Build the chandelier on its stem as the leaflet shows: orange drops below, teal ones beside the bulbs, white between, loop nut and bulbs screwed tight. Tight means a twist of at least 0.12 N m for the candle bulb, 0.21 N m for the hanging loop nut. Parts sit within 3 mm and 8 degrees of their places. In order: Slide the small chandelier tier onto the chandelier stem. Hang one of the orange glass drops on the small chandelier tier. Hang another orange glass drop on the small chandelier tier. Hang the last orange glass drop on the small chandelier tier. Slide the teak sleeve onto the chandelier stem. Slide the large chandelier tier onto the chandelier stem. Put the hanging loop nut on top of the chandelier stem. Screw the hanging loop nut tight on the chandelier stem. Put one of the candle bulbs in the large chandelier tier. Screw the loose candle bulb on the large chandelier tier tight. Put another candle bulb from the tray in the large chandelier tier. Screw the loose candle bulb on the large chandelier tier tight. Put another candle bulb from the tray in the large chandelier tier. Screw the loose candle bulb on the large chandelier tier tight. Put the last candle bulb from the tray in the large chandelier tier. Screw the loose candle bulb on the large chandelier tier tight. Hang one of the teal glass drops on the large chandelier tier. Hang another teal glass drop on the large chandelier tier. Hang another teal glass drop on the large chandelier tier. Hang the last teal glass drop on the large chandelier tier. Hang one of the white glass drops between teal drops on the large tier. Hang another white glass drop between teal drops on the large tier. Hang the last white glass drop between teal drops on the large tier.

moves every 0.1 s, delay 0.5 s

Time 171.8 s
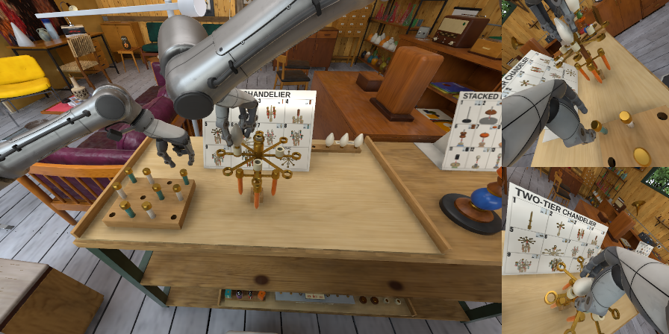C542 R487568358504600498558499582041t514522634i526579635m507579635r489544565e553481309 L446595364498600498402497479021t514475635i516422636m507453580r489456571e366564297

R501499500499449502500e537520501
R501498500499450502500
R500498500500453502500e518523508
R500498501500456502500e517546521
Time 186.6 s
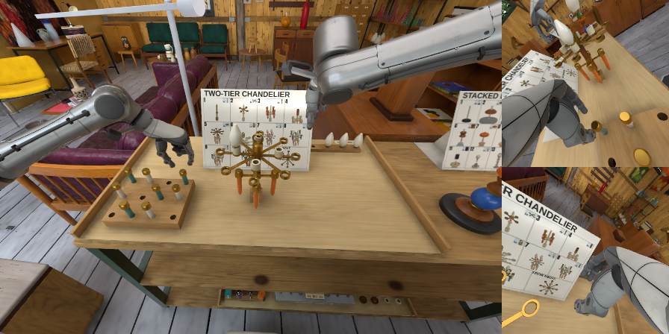C542 R542571383505600499530500595046t513519634i526582635m507582635r489543571e608496304 L446595364498600498402497479021t514475635i516422636m507453580r489456571e365564297

R528521541501482501500
R526521544501482500500
R523521544502483500500
R520522541502484500500
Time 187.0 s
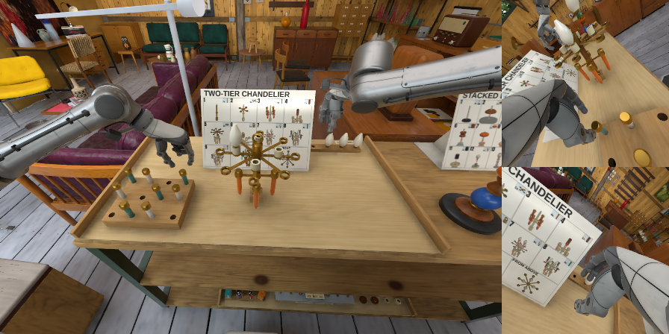C542 R563583396504600499499501600046t513519634i526582635m507582635r489543571e620509303 L446595364497600498402497479021t514475635i516422636m507453580r489456571e365565297

R514523528501486501500
R506522514501490501500
R502513504501495500500
R500504500
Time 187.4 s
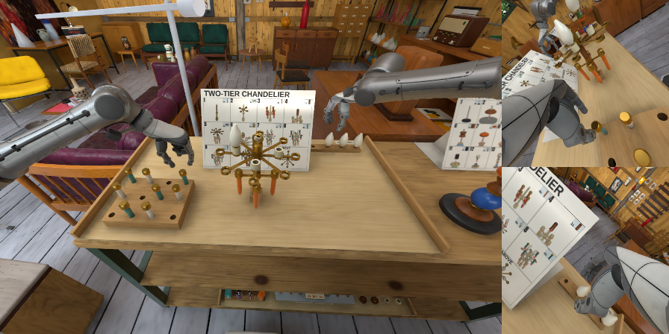C542 R576592413504600500471501596046t513519634i526582635m507582635r489543571e615521312 L446595364497600498402497479021t514475635i516422636m507453580r489456571e365564297

hold
hold
hold
hold
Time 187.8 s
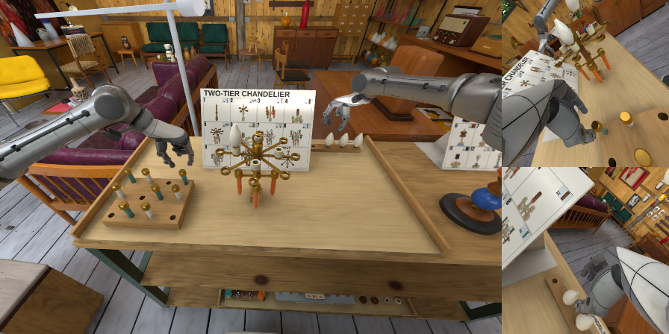C542 R581602422503600501454500589046t513519634i526582635m507582635r489543571e610534319 L446595364497600498402497479021t514475635i516422636m507453580r489456571e365564296

hold
hold
hold
hold
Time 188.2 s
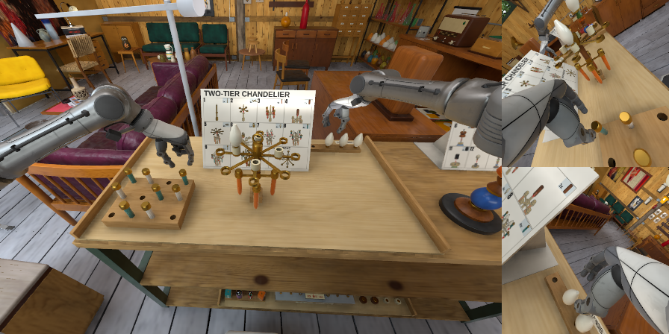C542 R581603423503600502454500589046t513519634i526582635m507582635r489543571e610535319 L446595364497600498402497479021t514475635i516422636m507453580r489456571e365564297

hold
R499498498
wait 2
R500499498
hold
R500501498
R502515498
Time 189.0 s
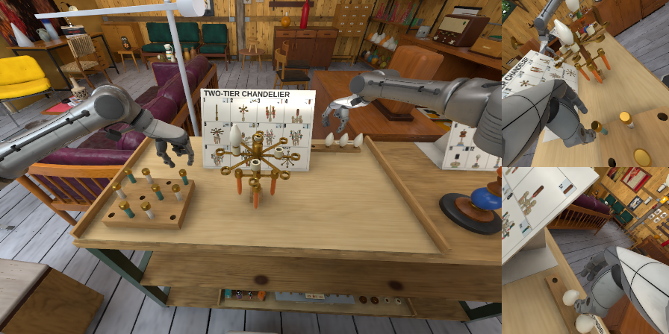C542 R581602423503600502454500589046t513519634i526582635m507582635r489543571e610535319 L446595364497600498402497479021t514475635i516422636m507453580r489456571e365564296

R503531497t500501500i500499500m500499500e496518505
R503535497t501505500i500495500m500496500e496520504
R502528498t501508500i500492500m500492500e495518504
R502517498t502510500i500490500m500490500e495513503
R500504498t502510500i500490500m500489500
Ri500496500m500490500
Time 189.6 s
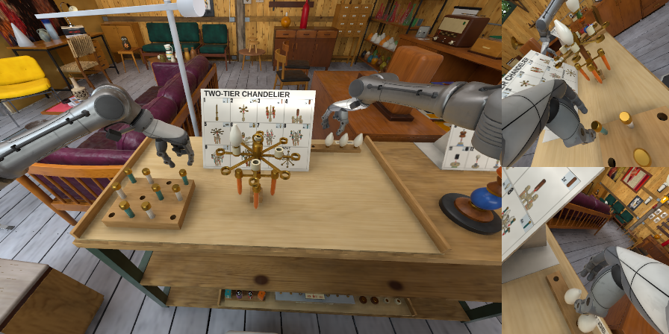C542 R581607423503600502454500589046t513519634i526582635m507582635r489543571e610536319 L446595364497600498402497479021t514475635i516422636m507453580r489456571e365564297

R500499498t500505498i499497499m500500499
Rt501513496i499495498m500499498r500500497
Rt501515496i499494498m500498497
Rt501515497i499491498m500493498r500500497
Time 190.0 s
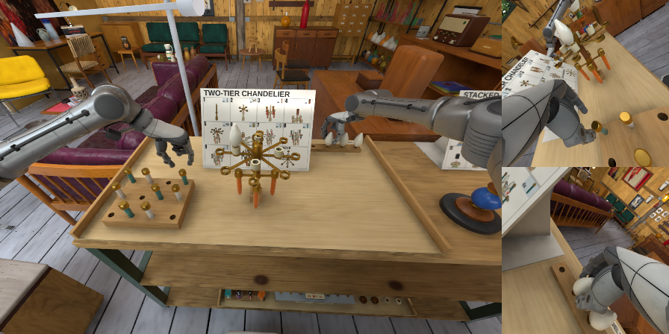C542 R582617422503600502454500589029t515527634i526573636m507573635r489543571e610542320 L446595364497600498402497479021t514475635i516422636m507453580r489456571e365564296

Rt501514497i498490498r500500497
R500497498t501513497r500500497
R500484498500498500500t501514496m500495498r500500497
R500467498500496500500t501514496r500501497
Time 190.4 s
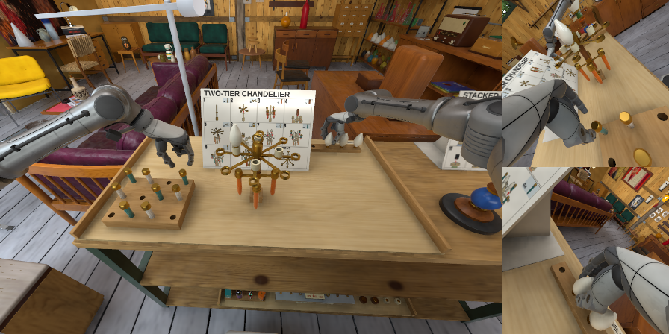C542 R582617422503600502454500589027t515529634i526573636m507572635r489543569e610542320 L446595364497600498402497479021t514475635i516422636m507453580r489456571e365564296

R497455491500491500500t501515496i499490497m500494498r500501497
R492452482500485500500t501515496r500501497e506480493
R485459470500482500500t501515496r500501498
R479467461500482500500t501517495i498489497
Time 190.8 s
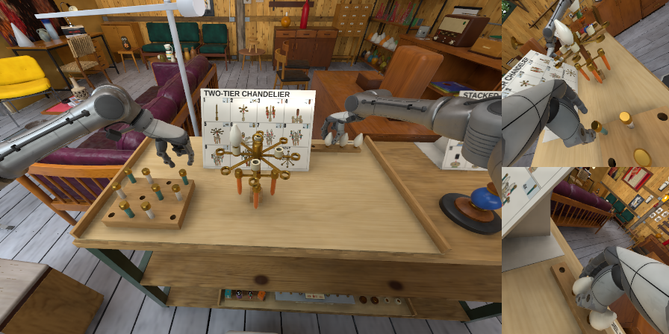C542 R582617422503600502454500589026t515529634i526572636m507571635r489544565e610542320 L446595364497600498402497479021t514475635i516422636m507453580r489456571e365564296

R476474456499483501500t501520494m500493497r499502499
R475478454499484501500t501521494i498488497m500492497e517485482
R475479455499484500500t501520494
R476479455499484500500t501520494
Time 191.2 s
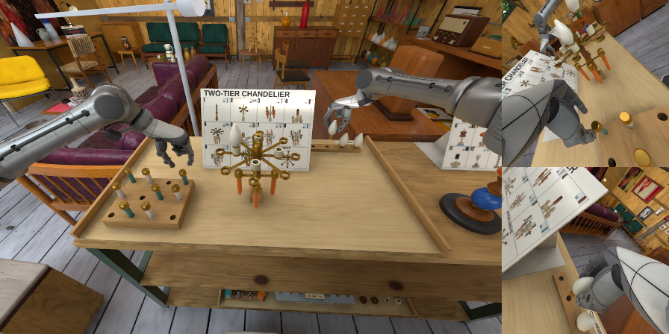C542 R580597415503600503437500578026t515529634i526572636m507570635r489545561e615532315 L446595364497600498402497479021t514475635i516422636m507453580r489456571e365564296

R475479456499483501500t501520494i498487496
R474479456498483501500t501520494e507492489
R472479456498483501500t501520494e504489491
R470478457499484500500t501520494
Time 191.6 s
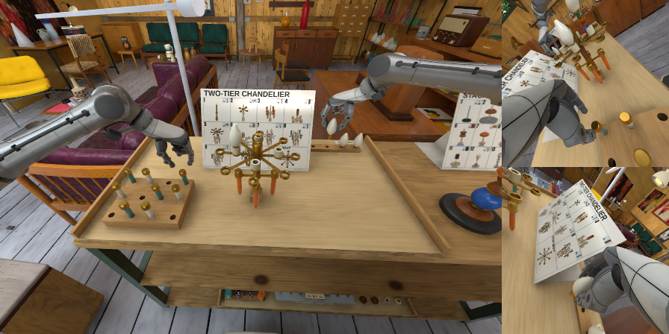C542 R571588398503600504422499563025t515529634i526572636m507570635r489547560e623526308 L446595364497600498402497479021t514475635i516422636m507453580r489456571e365564297

R467478459499483500500t501520494
R464479462499483501500t501520494
R460479465498484501500t501520494
R458478467498484500500t501520494e484489512
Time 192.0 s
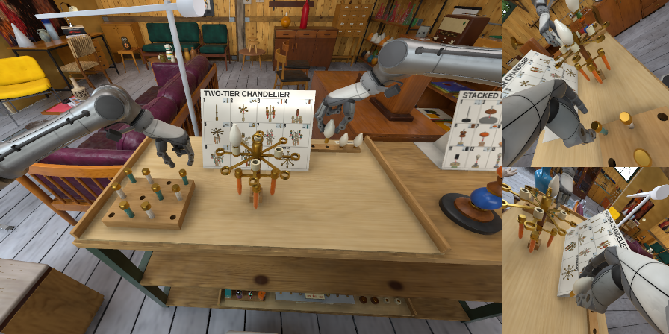C542 R562579379502600505409500542025t515529634i526572636m507570635r488547560e628521300 L446595364497600498402497479021t514475635i516422636m507453580r489456571e365565297

R457479471499483500500t501520494e480489515
R455480473499483500500t501520494e478492518
R455480474499484501500t501520494e475493520
R455481475499484501500t501520494e473493521
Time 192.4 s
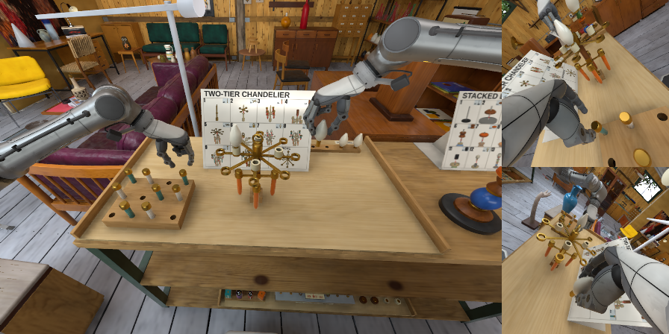C542 R547569361501600505401500516025t515529634i526572636m507570635r488547560e628516298 L446595364497600498402497479021t514475635i516422636m507453580r489456571e365565297

R456482475500484500500t501520494e470493521
R457484475500484500500t501520494e469494521
R463494478499483501500t500514496i499491497m500496498e470501521
R470507483499483501500t500514497m500496499
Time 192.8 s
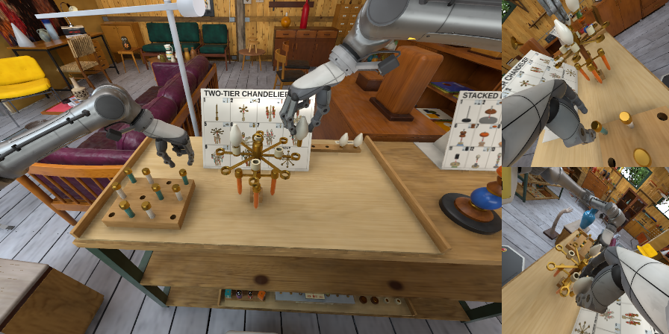C542 R530560350500600504400500492025t515529634i526572636m507570635r488547560e620511304 L446595364497600498402497479021t514475635i516422636m507453580r489456571e365564297

R483516489499487500500t500516495i498490497m500495498
R494518494500491500500t501518495i498489497m500494498
R500512496500495501500t501517495m500495498
Rt500514497i498491498m500496499
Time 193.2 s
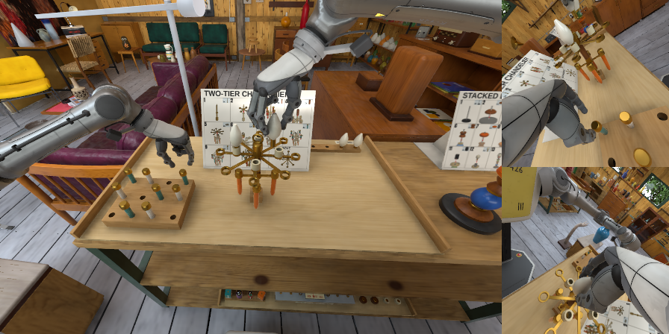C542 R513555341499600504405500468025t515529634i526572635m507570635r488547560e607508312 L446595364497600498402497479021t514475635i516422636m507453580r489456571e365564297

R501500498t500514497
Rt500514497
Rt500514496
Rt500514496i499490497
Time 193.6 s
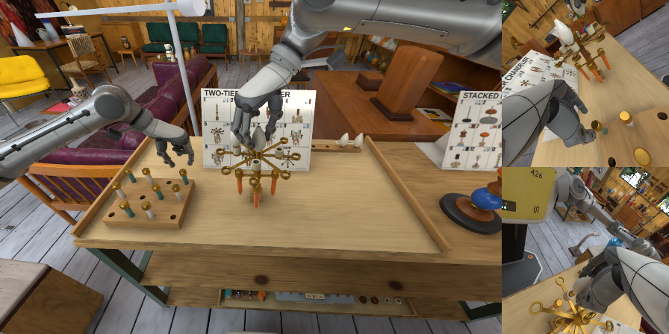C542 R509561338498600503411500454026t515529634i526572635m507570635r488547560e603512317 L446595364497600498402497479021t514475635i516422636m507453580r489456571e365564297

Rt500514496
Rt500514496
R501499499t500514497
Rt500514497
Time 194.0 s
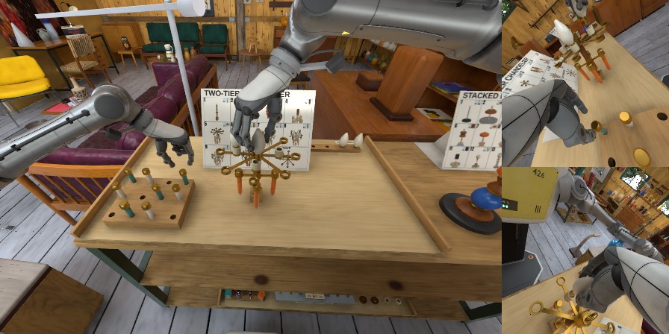C542 R508561338498600503411500454026t515529634i526573636m507571635r488547560e603513317 L446595364497600498402497479021t514475635i516422636m507453580r489456571e365564297

Rt500514497
Rt500514496i498491498
Rt500514496
Rt500514496
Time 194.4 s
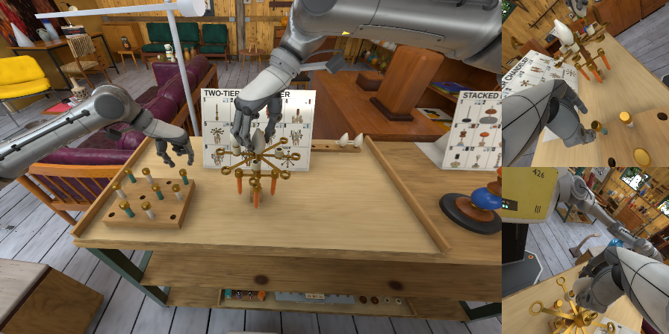C542 R508561338498600503411500454026t515529634i527572635m507570635r488547560e603513317 L446595364497600498402497479021t514475635i516422636m507453580r489456571e365564297

R502499499t500514496
Rt500514496
Rt500514496i498490497
Rt500514496
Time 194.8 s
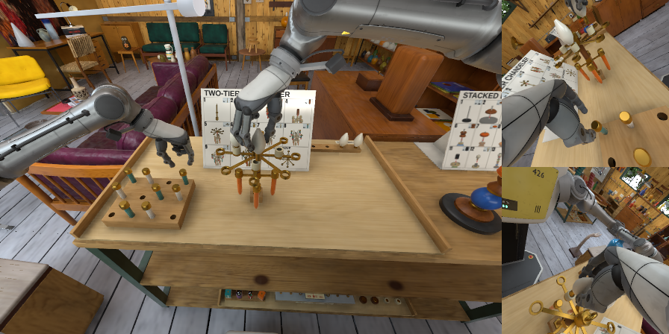C542 R508561338498600503411500454026t515529634i526572636m507570635r488547560e603513317 L446595364497600498402497479021t514475635i516422636m507453580r489456571e365564297

Rt500514496
Rt500514497
R500500499t500514497
R498501499t500514497
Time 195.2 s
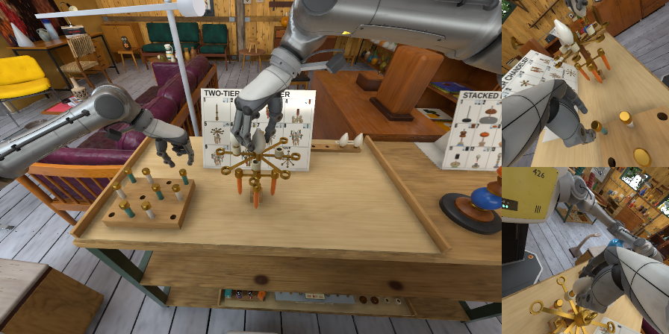C542 R509561338498600503411500454026t515529634i526572636m507570635r488547560e603513317 L446595364497600498402497479021t514475635i516422636m507453580r489456571e365564297

R497501500t500514496
R498502499t500514496
R500504498t500514496
R501505498t500514497
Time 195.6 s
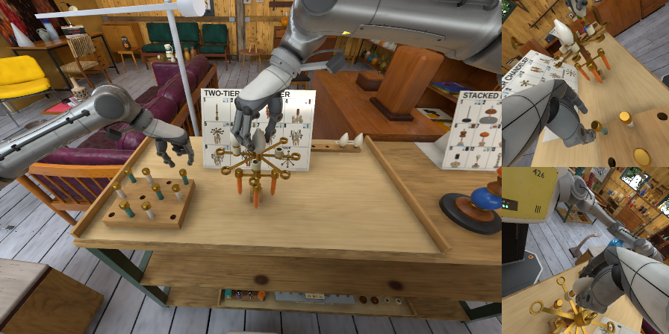C542 R509561338498600503411500454026t515529634i526572635m507570635r488547560e603513317 L446595364497600498402497479021t514475635i516422636m507453580r489456571e365564297

R501504499t500514497
R501504499t500514497
R501505499t500515496
R501505499t500515496
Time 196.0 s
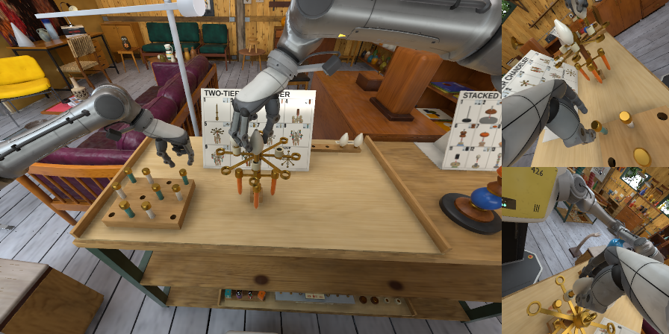C542 R507563338498600503411500454026t515529634i526572635m507570635r488547560e602513318 L446595364497600498402497479021t514475635i516422636m507453580r489456571e365564297

R501505498t500515496e498500501
R500504498t500514496e498500501
R500503498t500514496
Rt500516496
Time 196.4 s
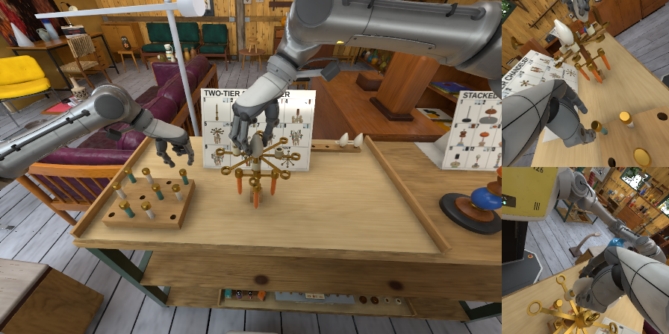C542 R507565338498600503411500454026t515529634i526572635m507570635r488547560e602515318 L446595364497600498402497479021t514475635i516422636m507453580r489456571e365564297

R501499499t501520494i498489497m500495498
Rt501520494
Rt501519494
R501499499t501519495
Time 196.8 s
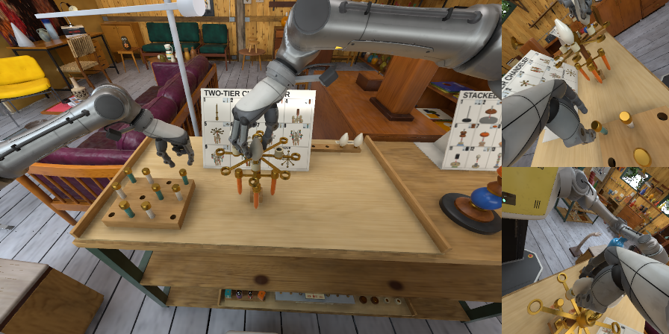C542 R507567338498600503411500454026t515528634i526572635m507570635r488547560e602514318 L446595364497600498402497479021t514475635i516422636m507453580r489456571e365564297

Rt501519495
Rt501519495
R501499499500506500500t500515496i499491498m500497499
R502499499501522500500t500515496
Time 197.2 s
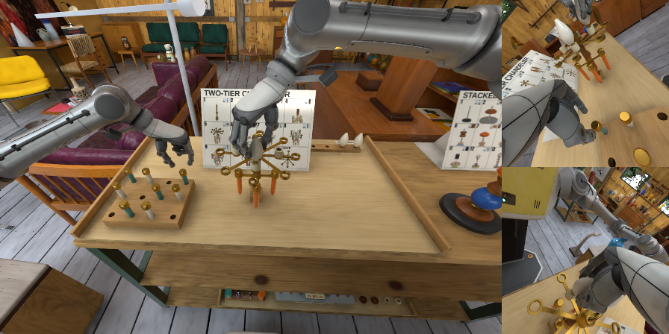C542 R507567338498600503411499454025t515529634i526572635m507570634r488547560e602514318 L446595364497600498402497479021t514475635i516422636m507453580r489456571e365564297

R503499499501535500500t500515496e516475479
R503500499500540500500t500517495i498490497m500496499
R502500499500541500500t501519495i498489497m500495499
R502500499501541500500t501521494i498488497m500494498
R502500498501541500500t501521494
R503500497501541500500t501521494
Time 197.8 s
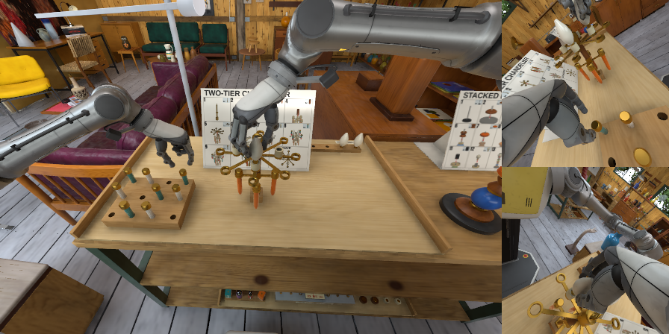C542 R506567338499600504404500474026t515529634i526572635m507570635r488547560e606509313 L446595364498600498402497479021t514475635i516422636m507453580r489456571e365564296

R503500498501540501500t501521494
R502500498501540501500t501520494e487489500
R502500498501541500500t501520494
R502500497501541499500t501520494
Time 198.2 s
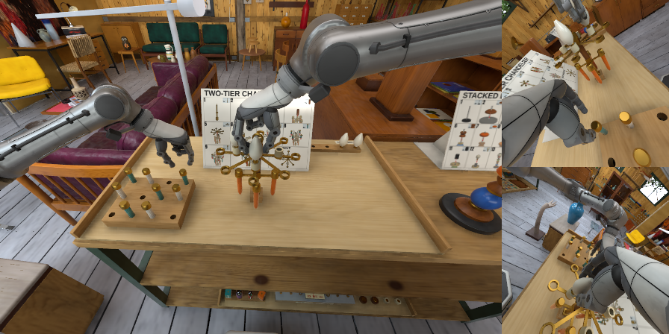C542 R504567337502600503403501526025t515529634i526572635m507570635r488547560e608497305 L446595364498600498402497479021t514475635i516422636m507453580r489456571e365564297

R502500497500541499500t501520494e464482505
R502500498500541499500t501520494i497487496
R502500498500541499500t501520494
R502500497501541499500t501520494e451481501
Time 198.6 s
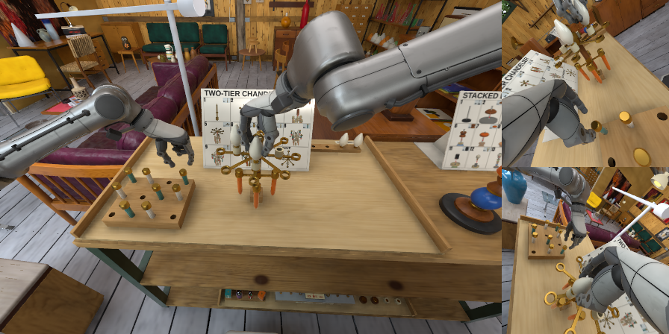C542 R502567338502600502435500576025t515529634i527572635m507570635r488547560e605489301 L446595364497600498402497479021t514475635i516422636m507453580r489456571e365564297

R501500497500541499500t501520494
R501500498500541499500t501520494
R501500498500541499500t501520494e451491499
R501500497500542498500t501520494
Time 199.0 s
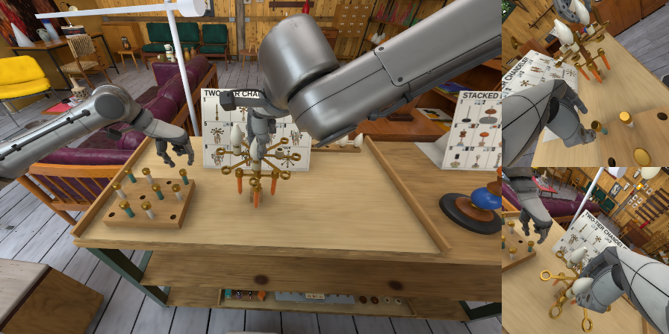C542 R500567340503600500490500599025t515530634i526572635m507570635r488547560e591481302 L446595364497600498402497479021t514475635i516422636m507453580r489456571e366564297

R500500497500542499500t501520494
R500500497500541499500t501520494
R501500497499537499500t500512497i499492498m500497499
R500500497499527499500t500502500i500499500m500499500
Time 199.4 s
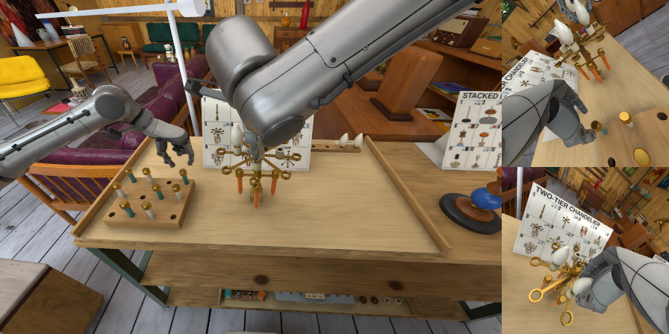C542 R500567343502600498555500584025t515529634i526572635m507569634r488547560e568473302 L446595364497600498402497479021t514475635i516422636m507453580r489456571e366564297

R500500497500517499500t500499500i500501500m500501500
R501500498500508500500
Rt500500499i499501500m500501500
Rt500500499m500502500
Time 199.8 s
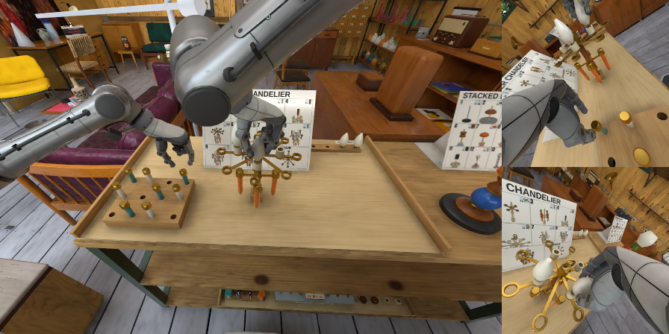C542 R502567345501600498590500544025t515529634i526572635m507569634r488547560e556473302 L446595364497600498402497479021t514475635i516422636m507453580r489456571e366564297

R501499499500491500500t499497500i500504500m500505500
R501499499500471500500t499496500i500506499m500506500r500498504
R501499499500453500500i500504500r500499505e530496498
R501499499500446500500i500501500m500503500r501499506
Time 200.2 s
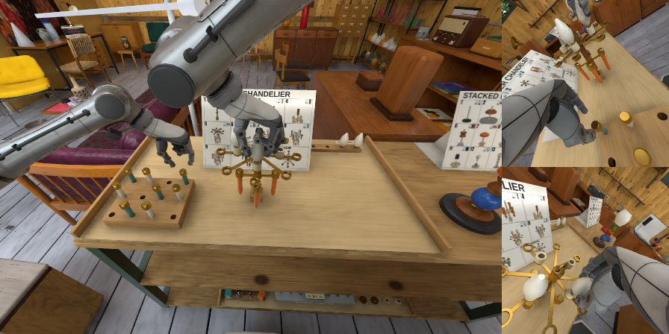C542 R503567345501600497599500517028t515527634i526574636m507570635r488547560e550474302 L446595364497600498402497479021t514475635i516422636m507453580r489456571e366564297

R501498499500445501500r501499506
R501499499500445501500r500499505
R501500499501445501500t500501500r500499504e562518504
R501500499500445501500r500499502
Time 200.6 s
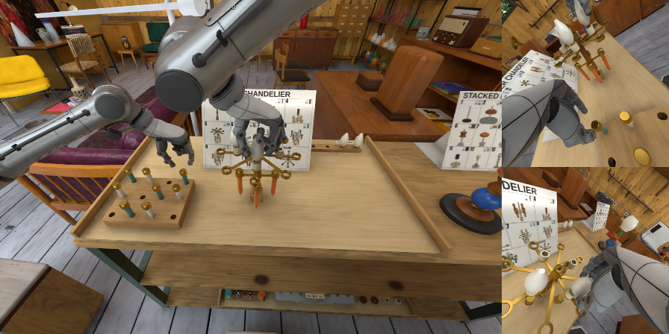C542 R501567344502600496590500543037t514524634i526578635m507576635r488546562e557473301 L446595364498600498402497479021t514475635i516422636m507453580r489456571e366564297

R501499498500445501500e563529500
R501499499500445502500
R501499499500446502500e547525495
R502499500500451502500
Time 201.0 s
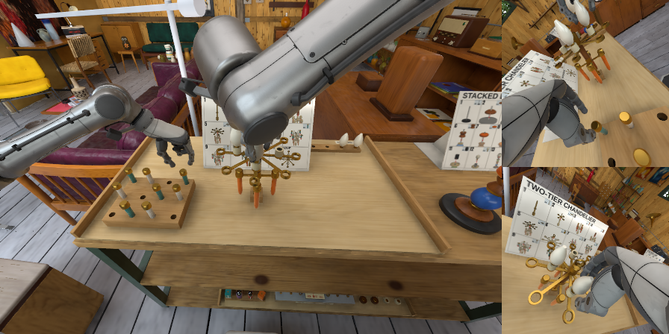C542 R499567341505600499530500595039t514523634i526578635m507578635r489544570e580477303 L446595364498600498402497479021t514475635i516422636m507453580r489456571e366564297

R501498500499455501500m500500501
R500498500499457501500e512516504
R499498501500458502500e514538519
R501499501500458501500e513558531
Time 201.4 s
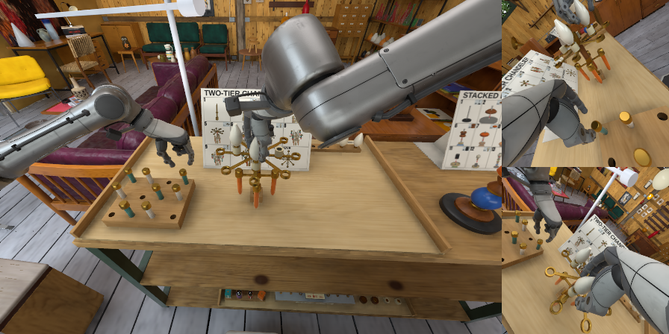C542 R501567337505600502452501588038t514524634i526579635m507578635r489543571e602487302 L446595364498600498402497479021t514475635i516422636m507453580r489456571e365564297

R502500500499453500500e502561536
R501500499498448500500t500501500i500498500m500497499
R499499498498445501500t501504501i500495500m500494500
R499498498499450501500t501507501i500492500m500491500e466531530
